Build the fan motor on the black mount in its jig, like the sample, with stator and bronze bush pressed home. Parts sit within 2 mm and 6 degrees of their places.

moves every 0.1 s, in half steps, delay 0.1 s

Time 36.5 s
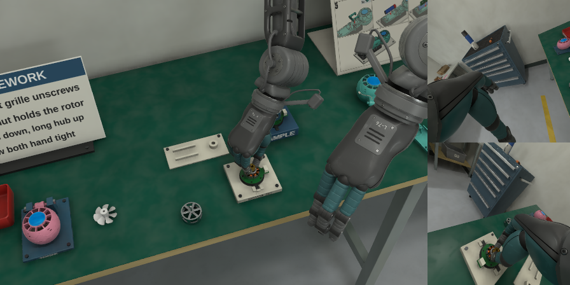C550 R514693401498600500431499428002t516533624i517556625m506545562r490543556e538583486 L541632342500600500569500572096t515512623i521394624m504394625r487393622e647583333

hold
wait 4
R499498502t501506499i500495499
Rt500499500i500499500
R500498500t500498500i500502500
R500498500t500496500i500504500
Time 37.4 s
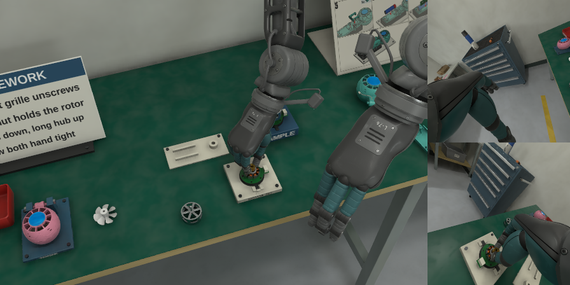C550 R514693402498600500431499428004t516532625i517557626m506545562r490543556e538583486 L541632342500600500569500572096t515512623i521394624m504394625r487393622e647583333

Rt500490499i500512499m500500502r500499502
R500494500t499480499i499523499m500497504r500499505
R501482498t499483500m500500505r500497506
R497472496t499490500i499512500m500500506r500498506
R478468486m500500506r500499505
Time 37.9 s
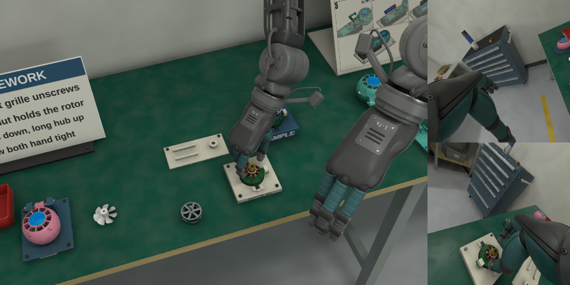C550 R514690401498600500431499428034t515513624i516580625m506544567r490540561e536582488 L541632342500600500569500572096t515512623i521394624m504394625r487393622e647583333

R456470471m500500505
R434480453m500500504
R423492445501502498500r500500501
R413502437499502497500e461498426
R411508436
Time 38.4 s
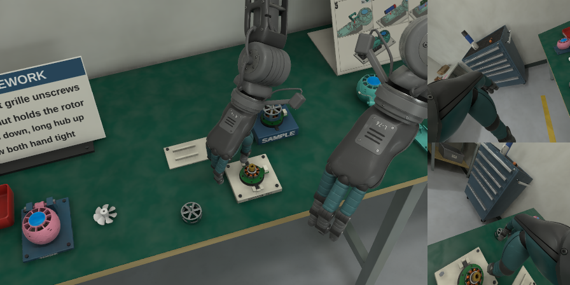C550 R500685391499600500430500429036t515512624i516582625m506544574r490540566e528581477 L541632342500600500569500572096t515512623i521394624m504394625r487393622e647583333

R421514444
R441522454
R464528470501500498500
R477526484
R489516495
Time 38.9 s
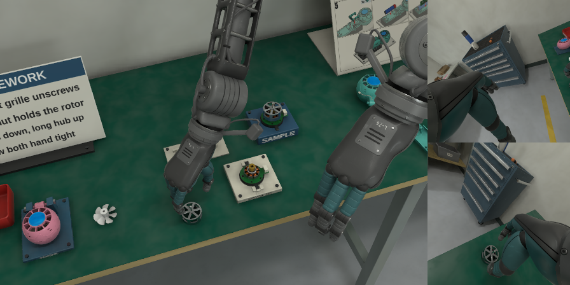C550 R484691379500600500430500429036t515512624i516582625m506544574r490540566e525581458 L541632342500600500569500572096t515512623i521394624m504394625r487393622e646583333

R498506499
hold
hold
hold
hold
R497510501
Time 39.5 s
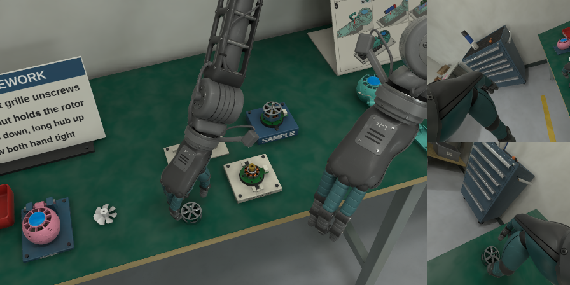C550 R483692379500600500430500429036t515512624i516582625m506544574r490540566e526581457 L541632342500600500569500572096t515512623i521394624m504394625r487393622e646583333

R496522500
R497530501500502500500
R499530502
R499526502
R497520501
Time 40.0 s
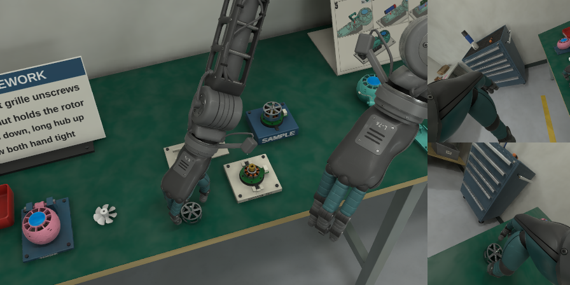C550 R482698379501600500429501429036t515512624i516582625m506544574r490540566e530583448 L541632342500600500569500572096t515512623i521394624m504394625r487393622e646583333

hold
R502504501
hold
hold
R500500500t500505500i499495500
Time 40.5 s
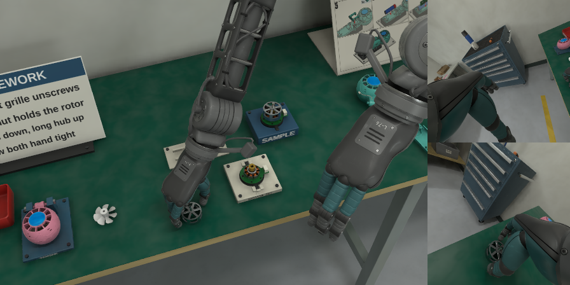C550 R482700379500600500429500429036t515512624i516582625m506544574r490540566e531583445 L541632342500600500569500572096t515512623i521394624m504394625r487393622e646583333

hold
Rt500505500i500495500
Rt500504500i500495500
Rt500504500i500495500
Rt500504500i500495500
